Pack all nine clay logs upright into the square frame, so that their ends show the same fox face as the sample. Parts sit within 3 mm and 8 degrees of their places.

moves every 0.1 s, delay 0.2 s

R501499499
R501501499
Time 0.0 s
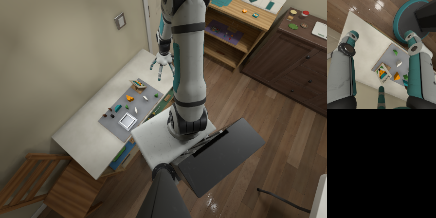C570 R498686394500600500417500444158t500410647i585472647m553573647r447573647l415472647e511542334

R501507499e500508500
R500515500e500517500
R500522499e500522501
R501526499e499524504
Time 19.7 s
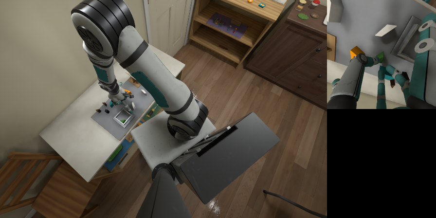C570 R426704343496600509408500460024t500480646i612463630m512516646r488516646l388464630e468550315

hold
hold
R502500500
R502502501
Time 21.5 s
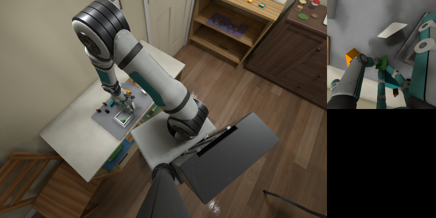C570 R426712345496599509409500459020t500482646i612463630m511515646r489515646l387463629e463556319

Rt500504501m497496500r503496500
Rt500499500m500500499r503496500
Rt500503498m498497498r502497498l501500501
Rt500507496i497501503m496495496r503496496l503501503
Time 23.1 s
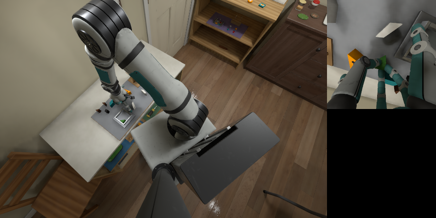C570 R426709344496599509406499467011t500486646i598468641m508511647r492511646l404469642e465554317

R507491488495546503500t500508496l505501502
R507496487495548502500t500508495m496493495
R507498487495549502500
R508499486495548502500i499500500
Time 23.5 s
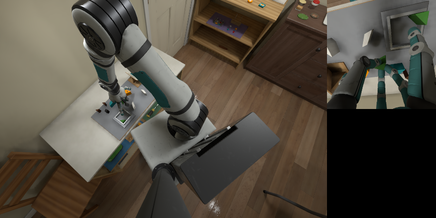C570 R428701340496600506404494526011t500486646i592470644m508511647r492511646l408470644e470548313

R508499486496548501500t500508496
R507499486496549500500
R507500486495549500500i498501501m495494496
R508500487495548500500
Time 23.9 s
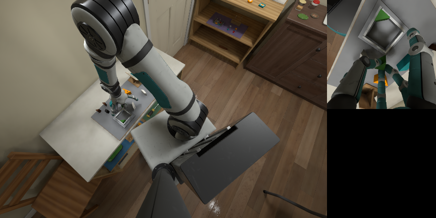C570 R431701334497600502447496585011t500486646i591471645m508511646r492511646l411471645e471546312

R508500487496548499500
R507499486496548499500
R507499486495548499500
R508500486495549498500
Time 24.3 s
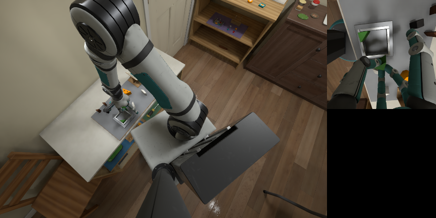C570 R434701328497600498510502600011t500486646i589471645m508511646r492511646l411471645e472545310

R507501487496547497500
R506502488496544497500
R506503490497537497500
R505503492498526498500
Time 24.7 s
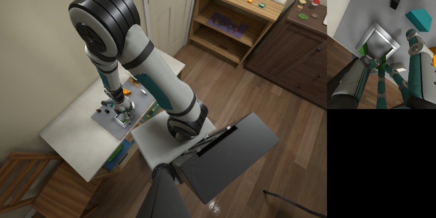C570 R436702321497600493580506560011t500486646i589471645m508511646r492511646l411471645e472545309

R503502495498516499500
R502500498499507499500
hold
hold
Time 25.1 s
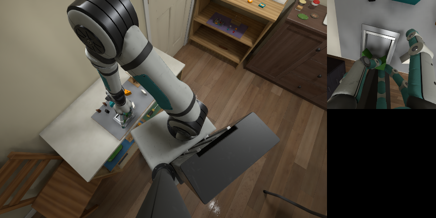C570 R438703318497600491597505523011t500486646i589471645m508511646r492511646l411471645e471545309

hold
hold
R501501500501499499500
R501504500502499498500
R501506499502499498500
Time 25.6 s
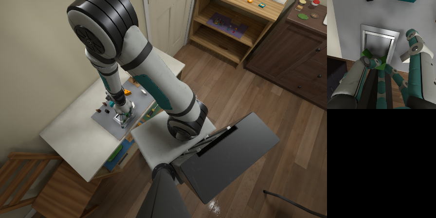C570 R438703318498600490598504519011t500486646i589471645m508511646r492511646l411471645e471545309

R501507498r505495496
R502506499
R503505500
R504504501500500500500
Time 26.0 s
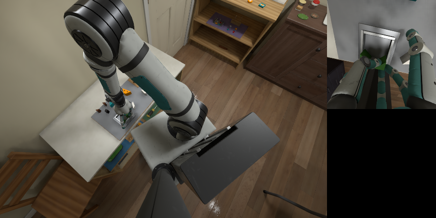C570 R438706318500600493598501521011t500486646i589471645m508511646r492511646l411471645e468547309

R504504500
R503504500
R503503500
R502502500
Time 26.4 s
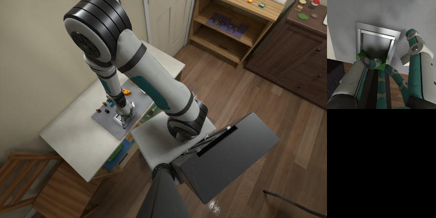C570 R439709318500600493598501521011t500486646i589471645m508511646r493511646l411471645e467549310

R502502500
hold
R501500500
hold
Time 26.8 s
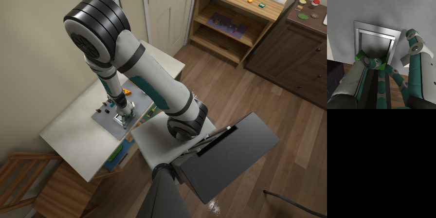C570 R439710318500600493598501521011t500486646i589471645m508511646r493511646l411471645e466550310

R501500499
hold
hold
Rt500506497m496495497r503496498
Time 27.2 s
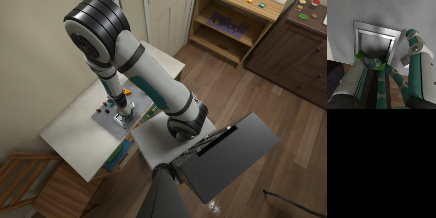C570 R439710318500600493598501521011t500486646i589471645m508511646r493511646l411471645e466550310

Rt500502499m499498499r501499499
Rt500499500m500501500r500501500
Rm500501500
Rt500499500m500501500r500501500
Rt500499500m501501500r499501500
Rt500497500i502499499m502503500r498503500l498500499
Rt500494500i509497495m504505500r496505500l491497495
Ri514495491m503504500l487496493
Ri515495491l483495489
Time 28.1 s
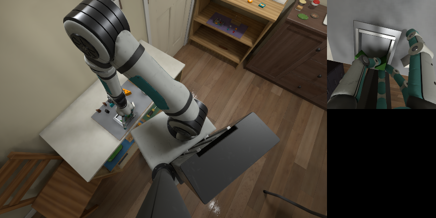C570 R439710318501600493598501521017t500483646i590471645m510514647r491513646l410471644e466550310

Ri514495490l486496490
Ri510497492r499501500l490497493
Rl494498495
hold
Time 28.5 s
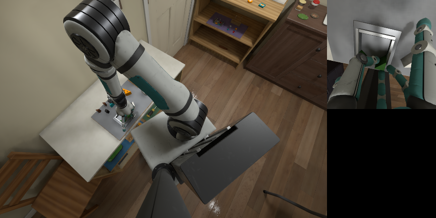C570 R439710318500600493598501521026t500479646i608465634m513517647r488517646l392465633e466550310

Ri506498494l498499498
hold
R502499500
Ri504499496
R501497500i504499496
R501494500
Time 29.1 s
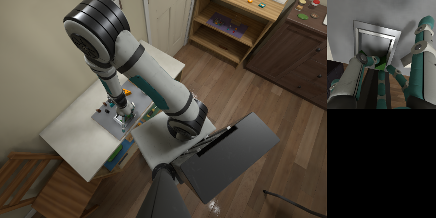C570 R440710318500600493598501521027t500478646i610465632m513517647r488518646l387463629e466550310

R502490499
R502487499
R500489500500499500500
R496493502500496500500
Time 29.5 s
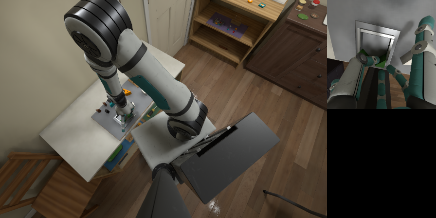C570 R440707318500600493598501521027t500478646i610465632m513517647r488518646l387463629e467548310

R484496504501488501500
R471497506501479501500
R456499509502468502500
R444500511503459502500
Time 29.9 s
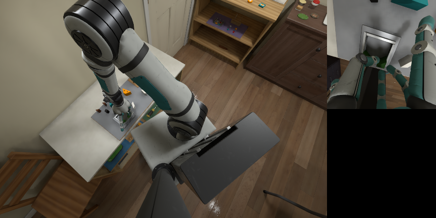C570 R434705319501600494594502534027t500478646i610465632m513517647r488518646l387463629e468547308

R440499512503456502500
R443498512503459502500
R458498509502469501500
R474498505501480501500
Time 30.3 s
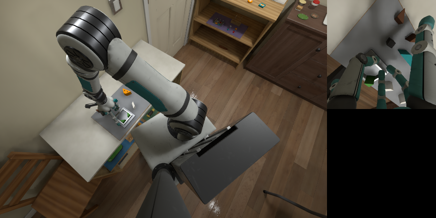C570 R413705323501600497564501577027t500478646i610465632m513517647r488518646l387463629e461554307

R488498503501490501500
R496498501501496501500
R500499500
hold
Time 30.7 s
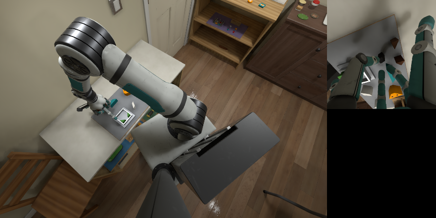C570 R399704326501600500534500594027t500478646i610465632m513517647r488518646l387463629e456559307

hold
R502501500
R501503500
R501507500
R501511500
